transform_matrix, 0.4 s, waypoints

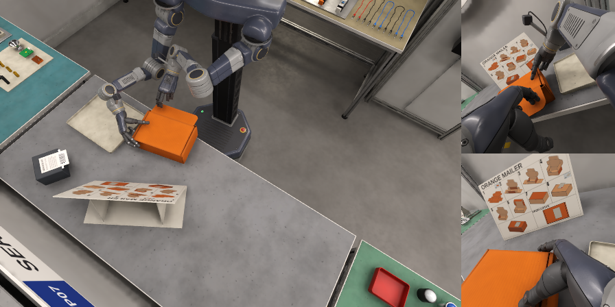R 563 -115 79, -24 80 -55, 97 15 -21, 96, tips 19 -13 123, 24 106 124, 7 106 126, -10 40 66, -21 39 60. L 345 -134 79, 24 -7 -97, -96 -16 -23, 78, tips 15 -1 124, 24 -93 125, 6 -94 125, -10 -40 67, -21 -39 59. Base. Camera 955 481 1183, -41 -15 -90, -45 89 5
right matrix: 0.085 0.967 -0.241 0.563 0.583 0.148 0.799 -0.115 0.808 -0.208 -0.551 0.079; gripper: 0.096; thumb: 0.019 -0.013 0.123; index: 0.024 0.106 0.124; middle: 0.007 0.106 0.126; ring: -0.010 0.040 0.066; little: -0.021 0.039 0.060
left matrix: 0.139 -0.960 0.245 0.345 -0.985 -0.160 -0.068 -0.134 0.104 -0.232 -0.967 0.079; gripper: 0.078; thumb: 0.015 -0.001 0.124; index: 0.024 -0.093 0.125; middle: 0.006 -0.094 0.125; ring: -0.010 -0.040 0.067; little: -0.021 -0.039 0.059
base: 0.000 0.000 0.000

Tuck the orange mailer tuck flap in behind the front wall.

right matrix: 0.168 0.938 -0.302 0.568 0.600 0.146 0.786 -0.113 0.782 -0.313 -0.539 0.081; thumb: 0.008 -0.012 0.122; index: 0.024 0.105 0.124
left matrix: 0.132 -0.965 0.225 0.330 -0.986 -0.151 -0.071 -0.137 0.103 -0.212 -0.972 0.035; gripper: 0.077; ring: -0.010 -0.040 0.066
